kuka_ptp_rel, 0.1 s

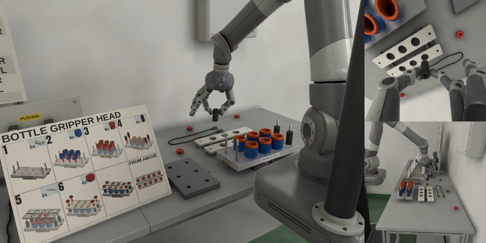R joints 30 12 27 114 -23 51 -65, 570 -48 164, 20 -3 -98, 57 81 9, 18, tips 0 -22 175, 30 98 176, 0 19 178, -30 95 176. Torso joints 750. Base. Camera -268 625 524, 80 -48 -36, -53 -85 -4

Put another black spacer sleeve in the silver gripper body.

PTP_REL {A1 -0.18, A2 -3.47, A3 0.19, A4 2.12, A5 1.71, A6 1.20, A7 1.99}
GRIP(3.6)
